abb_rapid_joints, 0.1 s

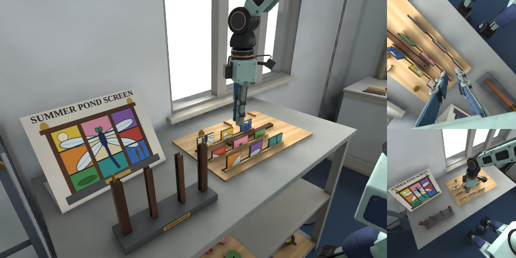R joints 17 25 17 112 -9 45 -45, 473 -17 182, -1 1 -100, -77 64 1, 22. Torso joints 380. Base. Camera 83 585 504, 62 -63 -46, -72 -69 -3
MoveAbsJ [16.6,24.8,16.9,112.0,-9.2,45.0,-45.1], vmax, fine, tool0;
g_MoveTo 21.8;
Set_torso [380.0];
Set_base [0.0,0.0,0.0];

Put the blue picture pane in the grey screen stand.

MoveAbsJ [21.5,30.6,16.8,106.6,-12.2,44.7,-57.2], vmax, fine, tool0;
Set_base [-0.1,0.0,0.0];
